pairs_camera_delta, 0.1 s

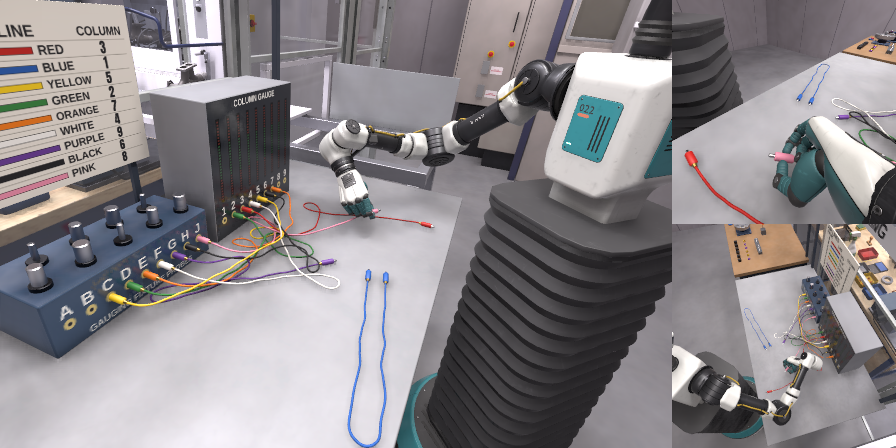R 102 -21 1034, 47 77 43, 0 48 -87, 2, tips 18 34 106, 18 58 107, 7 43 66, -10 40 58, -21 40 53. Base. Camera 515, 8 -87 -48

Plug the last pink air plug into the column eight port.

position x=+1 y=-3 z=-2 rotation rx=-0.1 ry=+0.2 rz=-0.2 grip=-2 thumb thumb_x=+0 thumb_y=+5 thumb_z=-2 index index_x=+1 index_y=-4 index_z=-2 middle middle_x=+0 middle_y=+0 middle_z=-2 ring ring_x=+0 ring_y=+1 ring_z=-1 little little_x=+0 little_y=+1 little_z=-1 | base forward=+0 left=+0 turn_left=+0.0
